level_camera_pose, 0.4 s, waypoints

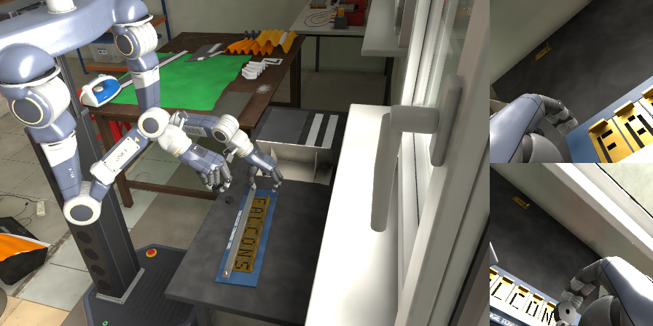R -123 655 838, 12 99 -3, 95 -12 -27, 21, tips 16 27 124, 24 63 125, 7 63 125, -10 43 56, -22 42 51. L 4 816 1024, 0 100 1, -98 0 20, 51, tips 15 -14 124, 24 -80 125, 6 -80 126, -10 -40 66, -21 -40 59. Base. Camera 1579, -4 57 82, 100 7 0
R469664460512599497595488473021t500500500i500500500m500500500r500500500l500500500 L501704506500600501402500520051t500500500i500500500m500500500r500500500l500500500 B500500500

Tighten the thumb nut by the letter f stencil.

R469664459512599497595488473006t501512497i499494498m500496498l501500500 L496704504500600501402500520051r500500499l500500499
